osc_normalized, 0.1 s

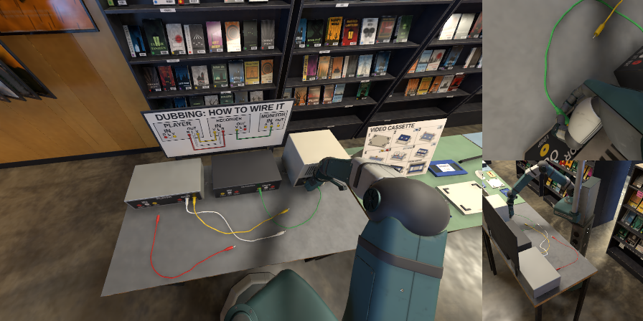R 529 370 30, 71 -3 -70, -67 29 -69, 1, tips 18 35 106, 19 56 108, 7 45 63. Base. Head 57 51. Camera -19 236 750, 34 52 -78, 84 -54 0

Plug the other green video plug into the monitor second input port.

[-0.003, 0.000, 0.003, -0.004, -0.001, 0.013, 1.00, 0.000, 0.000, 0.000, -0.001, -0.007, -0.001, 0.000, 0.000, 0.000, 0.000, 0.000, 0.000, 0.000, 0.000]
